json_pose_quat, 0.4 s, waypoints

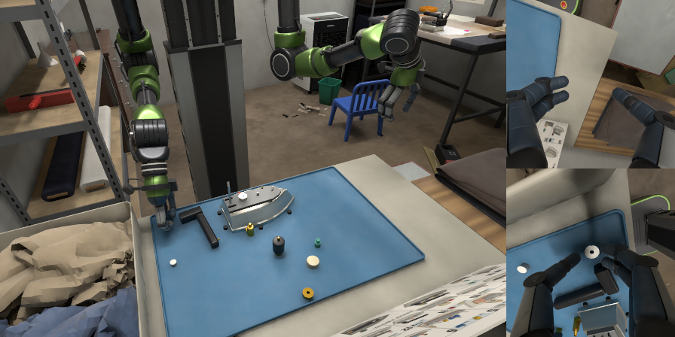R 345 -248 836, -2 1 -100, -97 25 2, 29, tips 0 -23 145, 12 23 146, -12 23 146. L 380 421 1018, 0 0 -100, -20 98 0, 60, tips 0 39 137, 12 -38 138, -12 -38 138. Base. Camera 975 -220 1419, -76 26 -59, 36 93 -4
{"right": {"position": [0.345, -0.248, 0.836], "rotation": [0.006, 0.614, -0.789, -0.010], "gripper": 0.029, "thumb": [0.000, -0.023, 0.145], "index": [0.012, 0.023, 0.146], "middle": [-0.012, 0.023, 0.146]}, "left": {"position": [0.380, 0.421, 1.018], "rotation": [0.000, 0.101, -0.995, 0.001], "gripper": 0.060, "thumb": [0.000, 0.039, 0.137], "index": [0.012, -0.038, 0.138], "middle": [-0.012, -0.038, 0.138]}, "base": [0.000, 0.000, 0.000]}

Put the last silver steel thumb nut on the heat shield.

{"right": {"position": [0.343, -0.250, 0.821], "rotation": [0.006, 0.612, -0.791, -0.009], "thumb": [0.000, -0.024, 0.145], "middle": [-0.012, 0.022, 0.147]}, "left": {"index": [0.012, -0.037, 0.138], "middle": [-0.012, -0.037, 0.138]}}
